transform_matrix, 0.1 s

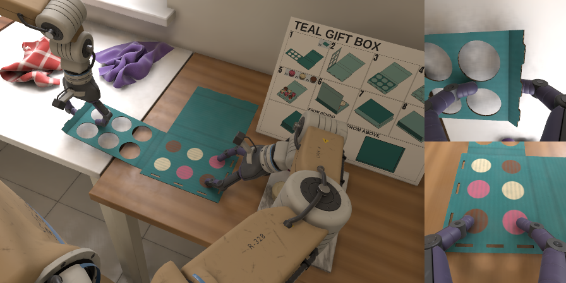R 474 -135 16, -12 73 -67, 99 16 0, 60, tips 0 -38 146, 0 38 147. L 412 216 26, -1 6 -100, -17 98 7, 45, tips 0 32 131, 0 -30 129. Base. Camera 17 -355 710, 58 30 -76, 53 -85 6
right matrix: -0.113 0.986 -0.119 0.474 0.664 0.164 0.729 -0.135 0.739 0.003 -0.674 0.016; gripper: 0.060; thumb: 0.000 -0.038 0.146; index: 0.000 0.038 0.147
left matrix: -0.986 -0.168 -0.014 0.412 -0.169 0.984 0.064 0.216 0.004 0.065 -0.998 0.026; gripper: 0.045; thumb: 0.000 0.032 0.131; index: 0.000 -0.030 0.129
base: 0.000 0.000 0.000

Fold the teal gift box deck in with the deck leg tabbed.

right matrix: -0.113 0.987 -0.118 0.472 0.674 0.163 0.721 -0.134 0.730 0.002 -0.683 0.006; gripper: 0.064; thumb: 0.000 -0.042 0.147
left matrix: -0.986 -0.168 -0.022 0.413 -0.169 0.980 0.102 0.215 0.005 0.104 -0.995 0.023; gripper: 0.042; thumb: 0.000 0.028 0.128; index: 0.000 -0.030 0.133
